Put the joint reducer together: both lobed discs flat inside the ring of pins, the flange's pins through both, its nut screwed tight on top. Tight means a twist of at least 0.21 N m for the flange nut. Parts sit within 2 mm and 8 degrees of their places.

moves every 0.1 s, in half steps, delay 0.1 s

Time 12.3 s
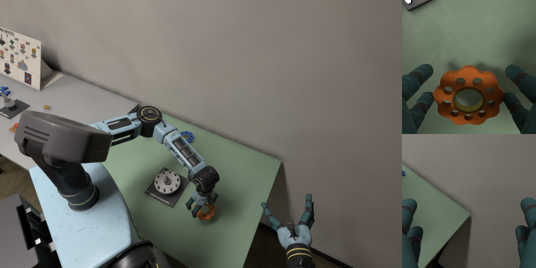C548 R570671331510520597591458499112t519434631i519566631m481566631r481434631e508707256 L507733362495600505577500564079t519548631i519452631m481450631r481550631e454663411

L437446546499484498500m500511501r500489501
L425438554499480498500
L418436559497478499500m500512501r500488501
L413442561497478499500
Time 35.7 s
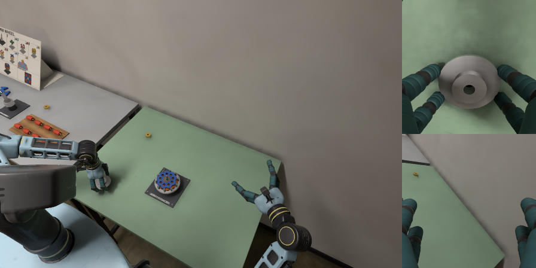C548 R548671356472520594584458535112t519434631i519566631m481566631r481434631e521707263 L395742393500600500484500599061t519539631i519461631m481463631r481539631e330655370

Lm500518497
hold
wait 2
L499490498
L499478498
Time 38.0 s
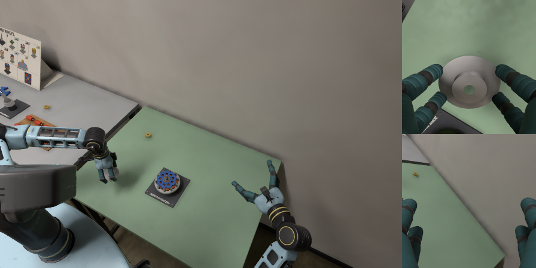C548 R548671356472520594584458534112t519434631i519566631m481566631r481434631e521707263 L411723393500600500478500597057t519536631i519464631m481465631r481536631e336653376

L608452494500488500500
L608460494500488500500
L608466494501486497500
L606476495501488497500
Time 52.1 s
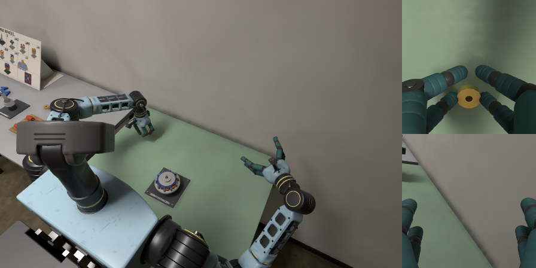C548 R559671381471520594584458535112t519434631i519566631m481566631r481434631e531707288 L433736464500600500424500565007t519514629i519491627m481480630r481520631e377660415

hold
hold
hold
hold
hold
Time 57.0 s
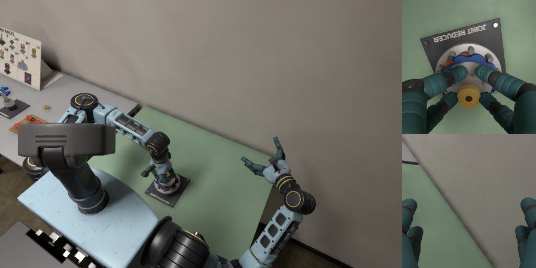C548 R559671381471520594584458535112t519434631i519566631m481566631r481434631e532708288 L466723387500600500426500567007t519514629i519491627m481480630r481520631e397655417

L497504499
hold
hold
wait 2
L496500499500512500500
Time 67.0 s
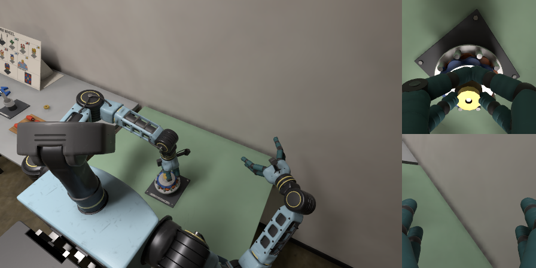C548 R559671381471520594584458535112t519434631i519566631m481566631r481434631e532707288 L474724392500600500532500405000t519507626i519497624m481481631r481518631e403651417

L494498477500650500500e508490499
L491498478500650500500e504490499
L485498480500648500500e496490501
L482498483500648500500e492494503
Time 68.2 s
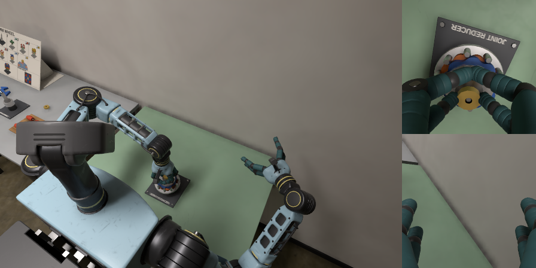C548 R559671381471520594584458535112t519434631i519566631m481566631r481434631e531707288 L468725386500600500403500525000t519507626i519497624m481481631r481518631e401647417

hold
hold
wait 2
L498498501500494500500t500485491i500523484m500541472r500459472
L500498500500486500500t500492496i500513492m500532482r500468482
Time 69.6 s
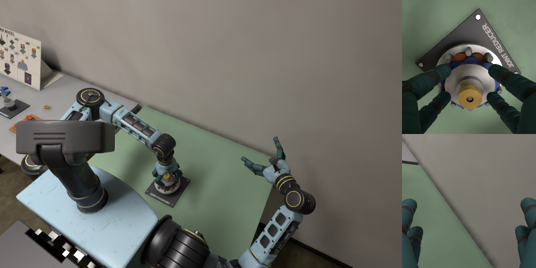C548 R559671381471520594584458535112t519434631i519566631m481566631r481434631e531706288 L472724387500600500413499450041t519529631i519472631m481470632r481530631e404649416

L509498520501346497500e500508500
L503498522501348497500e494504502
L499498523499348498500e491504503
L495498523500348500500
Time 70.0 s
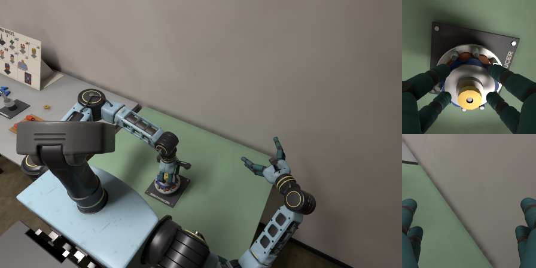C548 R559671381471520594584458535112t519434631i519566631m481566631r481434631e531707288 L474724390500600500480500402042t519529631i519471631m481470631r481529631e405650416

L490498522500346500500
L485500520500346500500
L480500517502346499500
L477500512502348499500
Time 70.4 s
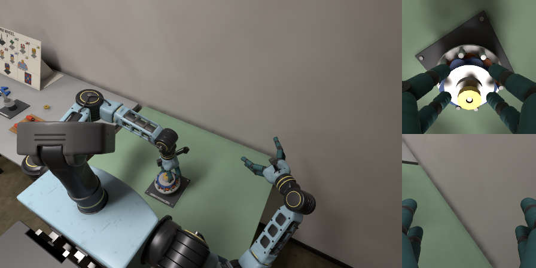C548 R559671381471520594584458535112t519434631i519566631m481566631r481434631e532707288 L473724394500600500560500420042t519529631i519471631m481470631r481529631e402650417

L475500508500348500500
L473500502500348500500e480500502
L474500498500346500500
L475498494500346500500
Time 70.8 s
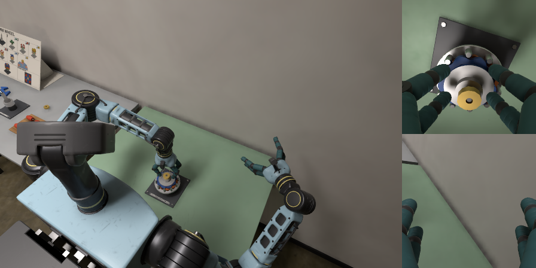C548 R559671381471520594584458535112t519434631i519566631m481566631r481434631e532707288 L469724395500600500600500491042t519529631i519471631m481470631r481529631e398652417

L477498489500346500500
L478498484500346500500
L483500480500348500500
L487500479500348500500
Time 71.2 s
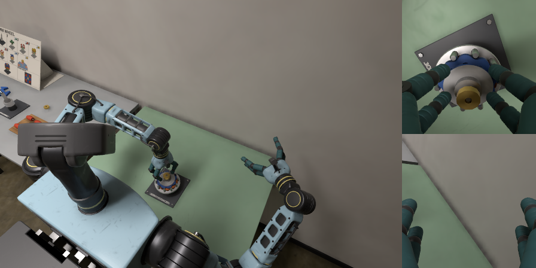C548 R559671381471520594584458535112t519434631i519566631m481566631r481434631e532708288 L466724394500600500573499568042t519529631i519471631m481470631r481529631e395652418

L492500475498348501500e502508499
L496500476498348501500
L501500477500360500500
L502500480500376500500t500494500i500506500m500506500r500494500
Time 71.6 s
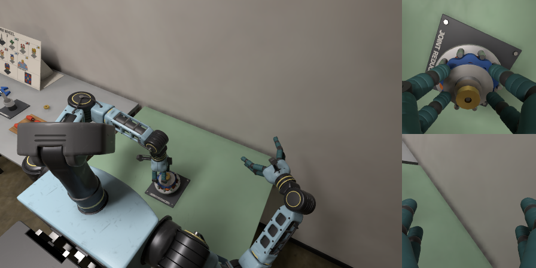C548 R559671381471520594584458535112t519434631i519566631m481566631r481434631e532707288 L465724391500600500498500600042t519529631i519471631m481470631r481529631e395654417

L503498484500406500500t500488500i500512500m500512500r500488500
L503498489499434498500t500488500i500512500m500512500r500488500
L502498493499460498500i500508500
L501500496500478500500t500493497i500512496m500513496r500488496
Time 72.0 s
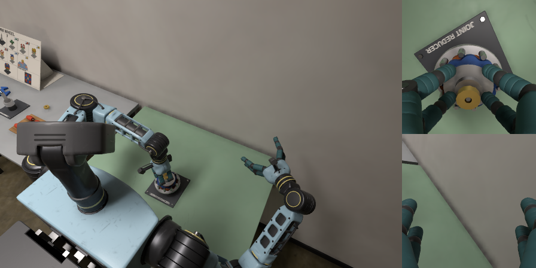C548 R559671381471520594584458535112t519434631i519566631m481566631r481434631e532707288 L465724388500600500443500582024t519520631i519480631m481479631r481521631e396656417

L498500501500498500500t500484492i500525487m500528486r500473486
L497500503500520500500t500476486i500537475m500541474r500459474
L494500506500550500500t500478487i500533476m500543470r500457471
L491498511500580500500t500483490i500524482r500458471
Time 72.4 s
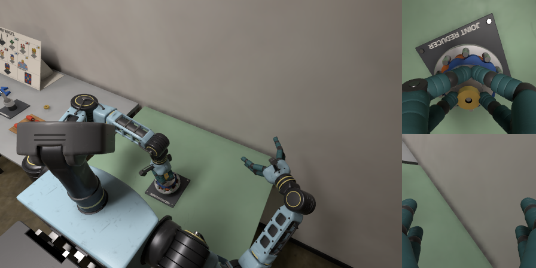C548 R559671381471520594584458535112t519434631i519566631m481566631r481434631e532707288 L465724388500600500438500579000t519508626i519497625m481481631r481518631e396656417

L490498516500608500500e490486501
L494498521500630500500e492480503
Re501500502 L497498522500642500500
L501498523500646500500
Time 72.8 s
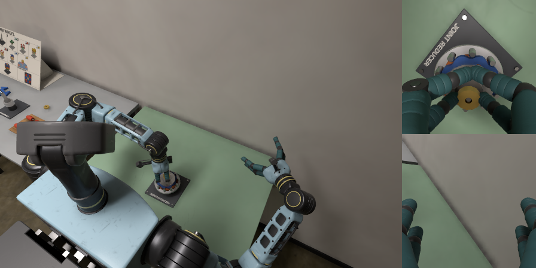C548 R559671381471520594584458535112t519434631i519566631m481566631r481434631e532707288 L465725390500600500485500599000t519507626i519498624m481481631r481518631e395654417

L507498521502648499500
L511498520502648499500
L514498516501650497500
L517498513500650500500
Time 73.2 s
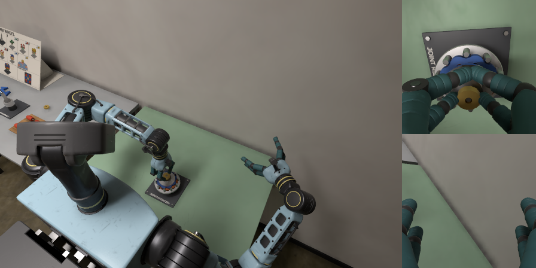C548 R559671381471520594584458535112t519434631i519566631m481566631r481434631e532707288 L465725394500600500561500579000t519507626i519498624m481481631r481518631e395652418

L520498508500650500500
L520498504500648500500
L521498499499648498500
L522498495499648498500
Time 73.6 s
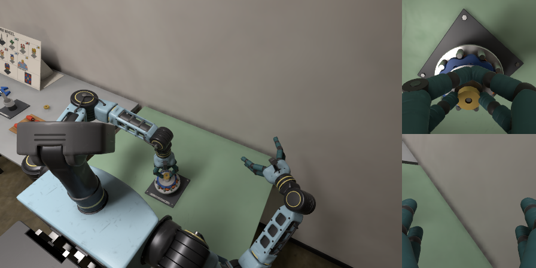C548 R559671381471520594584458535112t519434631i519566631m481566631r481434631e532707288 L469725395499600500600501509000t519507626i519498624m481481631r481518631e398651417

L518498490499650498500
L516498486499650498500e525488498
L513498483499650498500e522490497
L510498480500650500500
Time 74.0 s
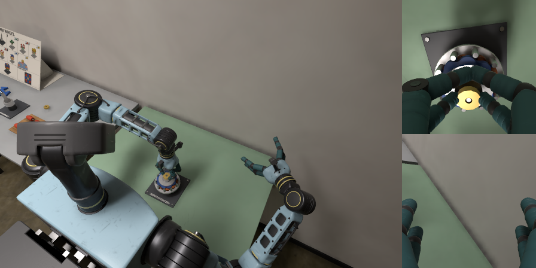C548 R559671381471520594584458535112t519434631i519566631m481566631r481434631e532707288 L472725394500600500575500433000t519507626i519498624m481482631r481518631e402651417

L505498477500650500500
L501498477500648500500
L494498477499648498500
L491498478499650498500
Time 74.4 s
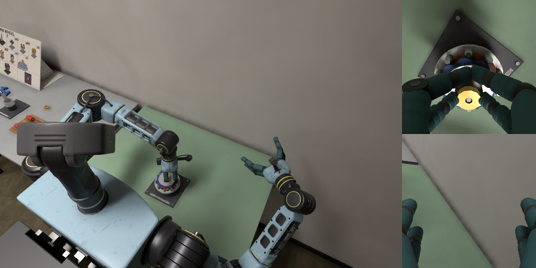C548 R559671381471520594584458535112t519434631i519566631m481566631r481434631e532707288 L474725391499600500502500400000t519507626i519498624m481482631r481518631e405650416

L485498480500650500500
L482498483500650500500e494490502
Re500498500 L479500486500648500500e494488500
L478500490500646500500
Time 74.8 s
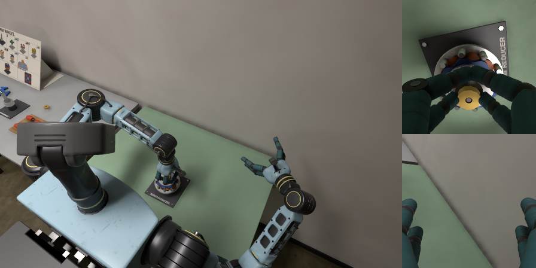C548 R559671381471520594584458535112t519434631i519566631m481566631r481434631e532707288 L472725387500600500428500430000t519507626i519498624m481482631r481518631e404649416

L477500495500638500500
L478498499501622502500
L481498500501596502500
L485498501501570502500
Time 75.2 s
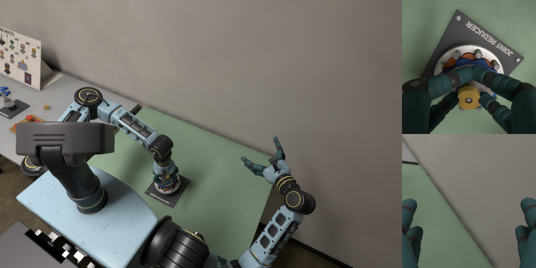C548 R559671381471520594584458535112t519434631i519566631m481566631r481434631e532707288 L469725386501600500400501499000t519507626i519498624m481482631r481518631e402648417

L492498501500542500500
hold
hold
hold
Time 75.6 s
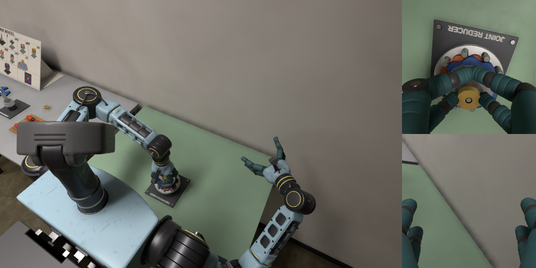C548 R559671381471520594584458535112t519434631i519566631m481566631r481434631e532707288 L468725386500600500405500530000t519507626i519498624m481482631r481518631e401647417

hold
hold
L498498501500494500500t499485491i500523483m500541472r500459472
L500498500500486500500t499493496i500512492m500531483r500470483
L504498499500468500500t500510503i500490503m500507496r500493496
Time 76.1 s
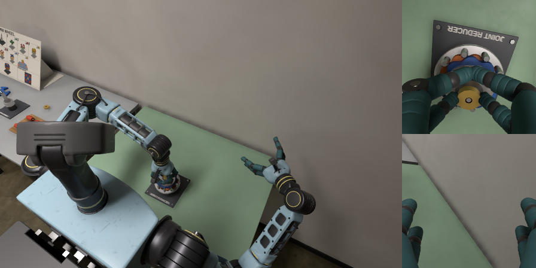C548 R559671381471520594584458535112t519434631i519566631m481566631r481434631e532707288 L468725386500600500404500529000t519507626i519498624m481481631r481518631e401647417

L506498498500446500500t500521505i500475506m500491500r500509500
L513498500500414500500t500520505i500474507m500489501r500511501
L515498501500384500500m500488501r500512501
L518500504500364500500i500490502m500493501r500507501e520506496
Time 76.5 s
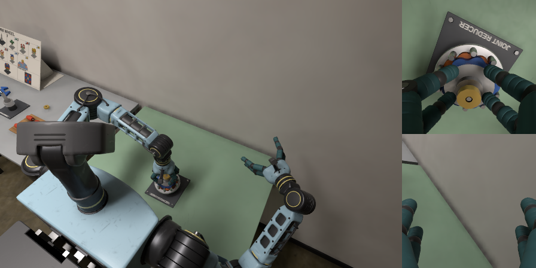C548 R559671381471520594584458535112t519434631i519566631m481566631r481434631e532707288 L469725386500600500400500497032t518526631i519478630m481474631r481526631e402648417

L520500508502354499500m500498500r500502500e516504499
L517500513502350499500e511500496
L514498516501350497500
L508500518499350498500r500499500
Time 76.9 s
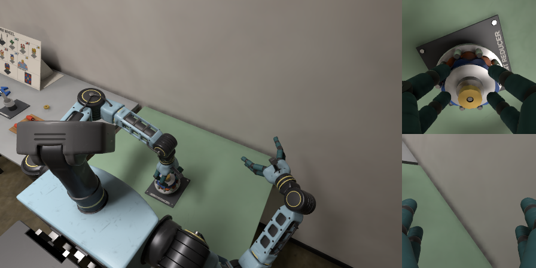C548 R559671381471520594584458535112t519434631i519566631m481566631r481434631e531707288 L473725388499600500432500427041t518529631i519472631m481470631r481530631e405649416

L505498522499350498500
L499500523500350500500
L495500523500350500500
L490500522502350499500
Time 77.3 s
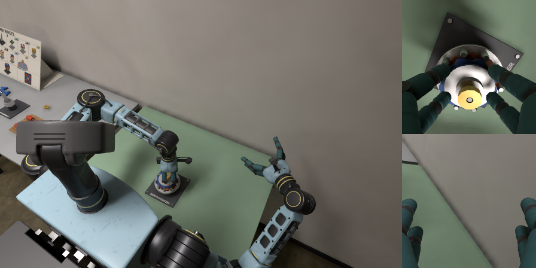C548 R559671381471520594584458535112t519434631i519566631m481566631r481434631e531707288 L474725391500600500508500400041t518529631i519471631m481470631r481529631e404650416

L487498519502350499500e484502503
L482498516500350500500e482498504
L479498513500350500500
L478498509500350500500
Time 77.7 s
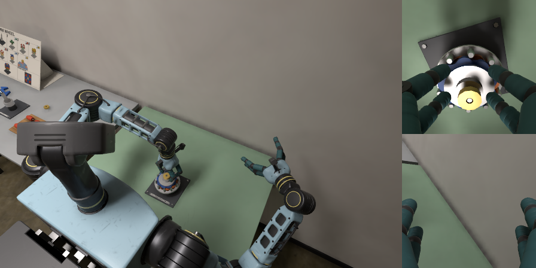C548 R559671381471520594584458535112t519434631i519566631m481566631r481434631e532707288 L472725394500600500578500438041t518529631i519471631m481470631r481529631e402651417

L475500506500350500500
L475500500500350500500
L473500494500350500500
L475500489500350500500
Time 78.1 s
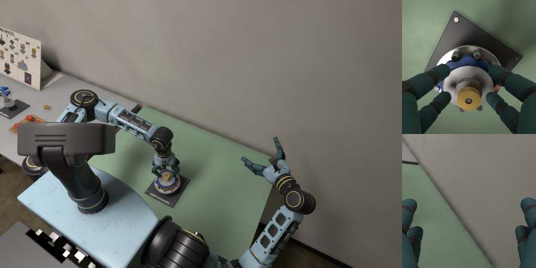C548 R559671381471520594584458535112t519434631i519566631m481566631r481434631e532707288 L468725396500600500599500516041t518529631i519471631m481470631r481529631e397651417

L479500486500350500500
L482500483500350500500e494504500
Re498496501 L485498480500350500500
L489498478498362501500e499508498
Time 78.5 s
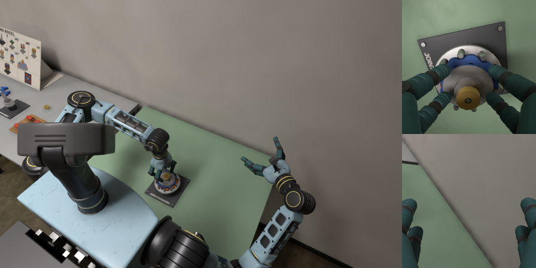C548 R559671381471520594584458535112t519434631i519566631m481566631r481434631e532708288 L465725394501600500556499583041t518529631i519471631m481470631r481529631e395653418

Re497494499 L493498479498378501500t500494500i500506500m500506500r500494500e502510499
L497500484498406501500t500488500i500512500m500512500r500488500
L498502488500434500500t500488500i500512500m500512500r500488500
L497498492500458500500t500495500i500508500m500509500
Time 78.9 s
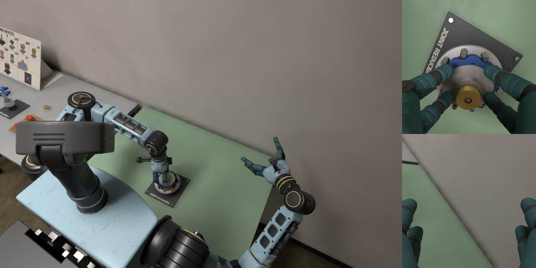C548 R559671381471520594584458535112t519434631i519566631m481566631r481434631e531707288 L464725391500600500494500600027t518521631i519478631m481477631r481523631e394654417

Lt500493497i500511496m500513496r500488496
L497500499500498500500t500484492i500525487m500528486r500473486
L497500503500520500500t500475485i500536475m500542473r500459473
L499500509500550500500t500478487i500533476m500544470r500457471
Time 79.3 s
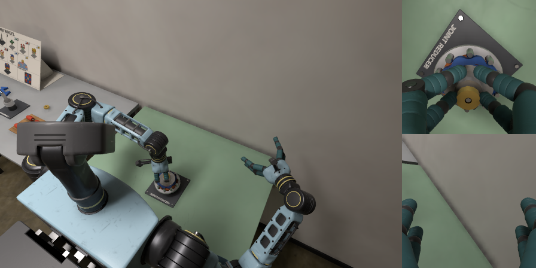C548 R559671381471520594584458535112t519434631i519566631m481566631r481434631e532707288 L464725390500600500483500599000t518509627i519495626m481480631r481519631e395654417

L498498513500580500500t500484490i500524482
L501498516500608500500i500523483
L504498520500628500500
L508498518500638500500e504488501
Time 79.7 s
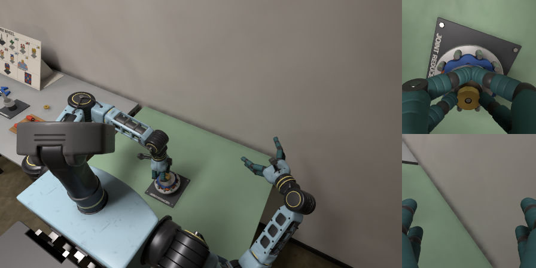C548 R559671381471520594584458535112t519434631i519566631m481566631r481434631e532707288 L465725392500600500526500597000t518507626i519497624m481481631r481518630e394654417

L512498517502644499500e511484501
L515498514501646497500
L518498511501646497500
L519498506500646500500m500542471
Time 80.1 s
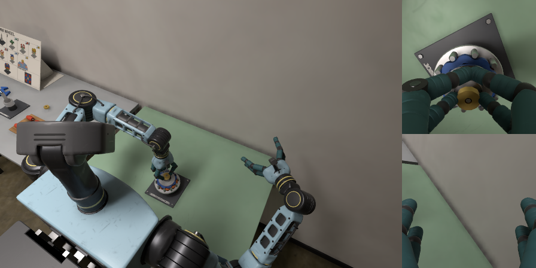C548 R559671381471520594584458535112t519434631i519566631m481566631r481434631e532707288 L467725395500600500587500550000t518507626i519497624m481481631r481518630e396652417

L520498502500646500500
L520498498500646500500
L519498494499646498500
L517498488499646498500e523490499
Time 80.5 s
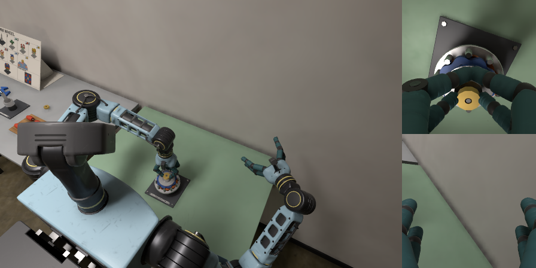C548 R559671381471520594584458535112t519434631i519566631m481566631r481434631e532707288 L471725395499600500596501472000t518507626i519497624m481481631r481518630e399651417

L514498485499646498500
L511498482500646500500
L508498480500646500500
L503498478500646500500
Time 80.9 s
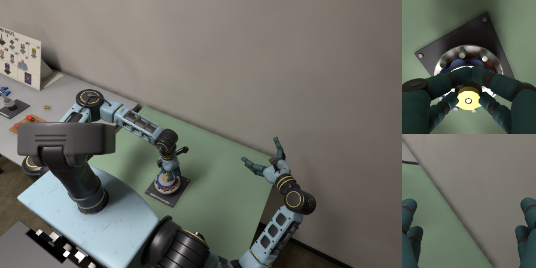C548 R559671381471520594584458535112t519434631i519566631m481566631r481434631e532707288 L473725393500600500547500412000t518507626i519497624m481481630r481518631e403650417

L499498477499646498500
L495498478499646498500
L489498480500646500500
L485498482500646500500e498488501
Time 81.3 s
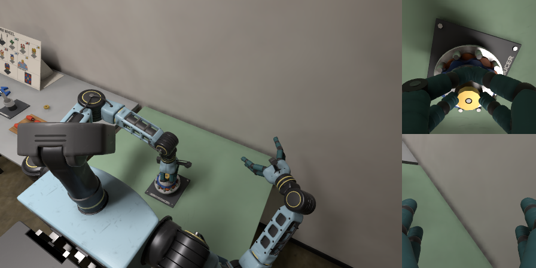C548 R559671381471520594584458535112t519434631i519566631m481566631r481434631e532707288 L474725389500600500470500405000t518507626i519497624m481481630r481518631e405650416

L482498483500646500500
L479498488500646500500
L478498490500644500500
L477498495500634500500
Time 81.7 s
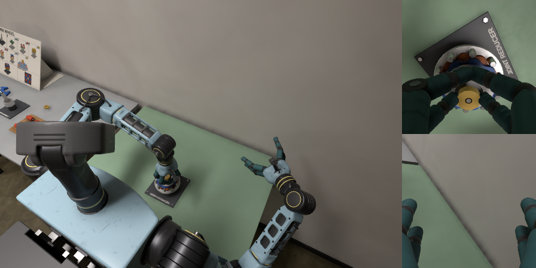C548 R559671381471520594584458535112t519434631i519566631m481566631r481434631e531707288 L471725386500600500410500456000t518507626i519497624m481481630r481518631e404649416

L478498499500620500500
L484498501500596500500
L486498502500570500500
L492498501500542500500
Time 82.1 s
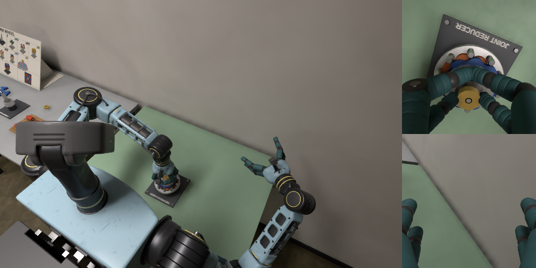C548 R559671381471520594584458535112t519434631i519566631m481566631r481434631e531707288 L468725386500600500402500517000t518507626i519497624m481481630r481518631e402648417

hold
hold
L498498501
hold
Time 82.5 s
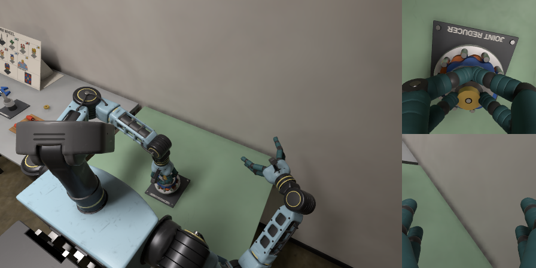C548 R559671381471520594584458535112t519434631i519566631m481566631r481434631e532707288 L468725386500600499405500530000t518507626i519497624m481481630r481518630e401648417

L498498501502500499500
hold
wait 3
L500498500500494500500t500487493i500520487m500538476r500462476
L500498500500486500500t501500500i500503498m500522490r500479490
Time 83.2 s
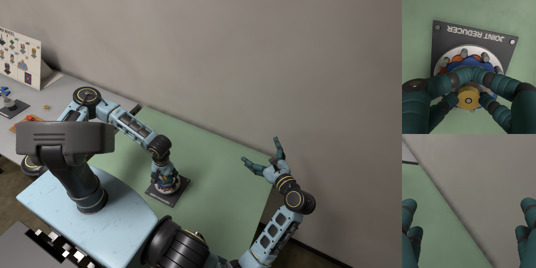C548 R559671381471520594584458535112t519434631i519566631m481566631r481434631e531707288 L468725386500600500405500530000t518507626i519497624m481481630r481518630e401648417

L504498499500468500500t500516505i500482506m500499499r500502499
L506498500500446500500t500522505i500474507m500490501r500511501
L513498500500414500500t500519504m500489500r500512500e516500497
L515500501500384500500i500484503m500489501r500511501
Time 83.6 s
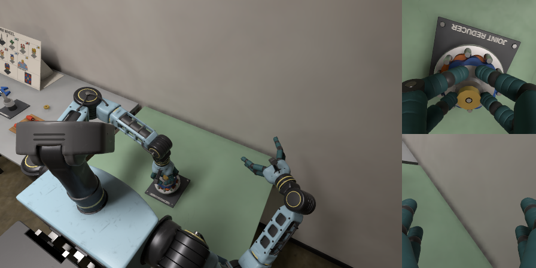C548 R559671381471520594584458535112t519434631i519566631m481566631r481434631e531707288 L468725386500600500401500517016t519519630i519487628m481479630r481522631e402648417

L518500504500366500500m500495500r500504500
L518500509502356499500m500499500
L516498511502354499500
L514498516501352497500m500501500r500499500
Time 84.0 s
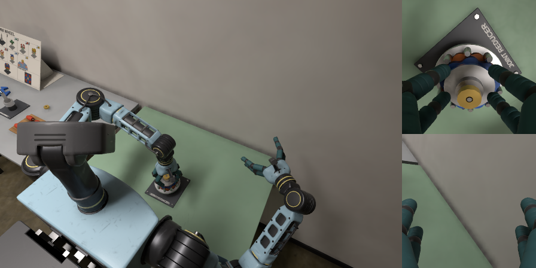C548 R559671381471520594584458535112t519434631i519566631m481566631r481434631e532707288 L471725387499600500412499452041t519529631i519471631m481470631r481530631e404649416

L510498518499352498500
L505500522499352498500r500499500e498504501
L501500521500352500500
L497500522502352499500
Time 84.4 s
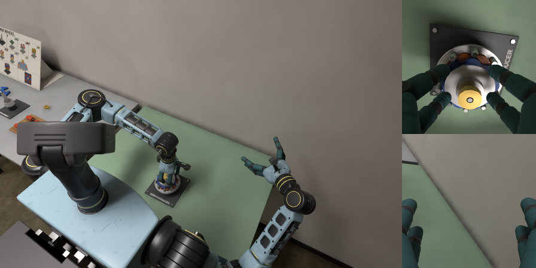C548 R559671381471520594584458535112t519434631i519566631m481566631r481434631e532707288 L474725390500600500475500403042t519529631i519471631m481471631r481530631e405650416

L492498521502352499500
L487498519502354499500
L482498516500354500500
L479500513500352500500e476504504
